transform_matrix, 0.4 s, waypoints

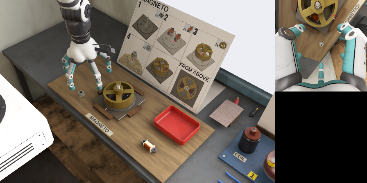R 462 210 124, 0 0 -100, -89 45 0, 136, tips 0 -76 146, 73 -24 147, 45 61 146, -45 62 147, -72 -24 147. Camera 40 -462 817, 49 50 -71, 70 -71 -1
matrix: -0.452 -0.892 0.000 0.462 -0.892 0.452 -0.005 0.210 0.005 -0.002 -1.000 0.124; gripper: 0.136; thumb: 0.000 -0.076 0.146; index: 0.073 -0.024 0.147; middle: 0.045 0.061 0.146; ring: -0.045 0.062 0.147; little: -0.072 -0.024 0.147

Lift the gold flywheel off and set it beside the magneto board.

matrix: -0.766 -0.643 -0.007 0.517 -0.643 0.766 -0.004 0.116 0.008 0.001 -1.000 0.125; gripper: 0.137; index: 0.074 -0.024 0.147; middle: 0.045 0.062 0.146; ring: -0.045 0.061 0.146; little: -0.072 -0.023 0.146
